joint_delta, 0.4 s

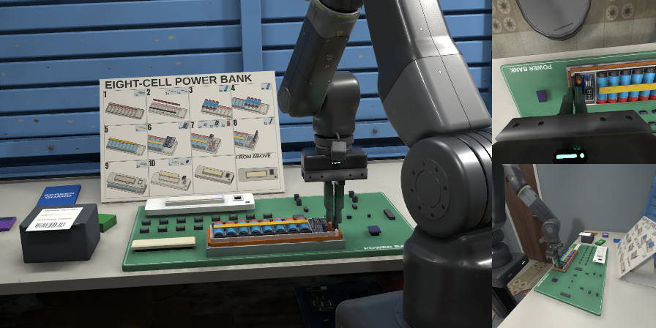R joints -9 38 106 0 36 22, 462 -3 59, 0 0 -100, 23 97 0, 4. Torso joints 475. Camera -613 470 476, 93 -27 -26, -29 -96 -4

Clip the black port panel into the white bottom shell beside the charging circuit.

R500513501500486500496
